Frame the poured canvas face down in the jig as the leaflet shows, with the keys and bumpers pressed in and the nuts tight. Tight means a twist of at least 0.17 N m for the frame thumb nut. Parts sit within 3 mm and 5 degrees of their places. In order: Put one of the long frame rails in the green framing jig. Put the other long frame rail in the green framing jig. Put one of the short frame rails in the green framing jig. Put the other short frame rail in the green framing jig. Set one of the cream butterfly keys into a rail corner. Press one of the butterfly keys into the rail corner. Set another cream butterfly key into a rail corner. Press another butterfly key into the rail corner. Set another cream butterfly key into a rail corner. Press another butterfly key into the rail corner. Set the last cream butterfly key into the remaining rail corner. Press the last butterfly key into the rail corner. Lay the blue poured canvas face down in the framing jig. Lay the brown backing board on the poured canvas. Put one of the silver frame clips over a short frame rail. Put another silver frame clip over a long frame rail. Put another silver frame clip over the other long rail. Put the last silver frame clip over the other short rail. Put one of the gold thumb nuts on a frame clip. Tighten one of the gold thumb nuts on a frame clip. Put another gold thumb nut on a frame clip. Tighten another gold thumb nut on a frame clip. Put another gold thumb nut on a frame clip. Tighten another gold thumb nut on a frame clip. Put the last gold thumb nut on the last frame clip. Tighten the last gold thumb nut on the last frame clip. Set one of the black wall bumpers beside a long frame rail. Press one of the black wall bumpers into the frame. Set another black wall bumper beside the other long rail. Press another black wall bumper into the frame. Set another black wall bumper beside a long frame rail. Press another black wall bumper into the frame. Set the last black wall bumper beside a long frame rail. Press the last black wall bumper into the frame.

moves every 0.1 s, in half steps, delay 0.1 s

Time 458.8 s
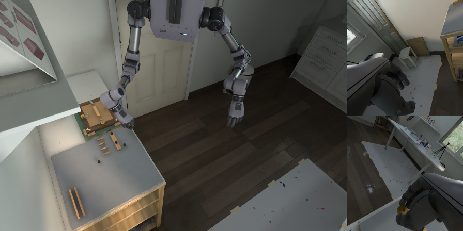C547 R447763466503600499588497453017t515527624i522559625m505560625r488543556l472540551e444711552 L597735461499600500514500599034t515477624i523429625m505429625r489460566l473462560e624690564

B497497489
B491492471
B486488455
B484486449
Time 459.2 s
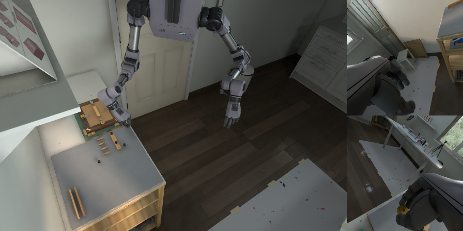C547 R439763472503600498585496448017t515527624i522559625m505560626r488543556l472540551e442711557 L589735459499600500520500598034t515477624i523429625m505429625r489460566l473462560e623690561

B485487453
B490491468
hold
hold
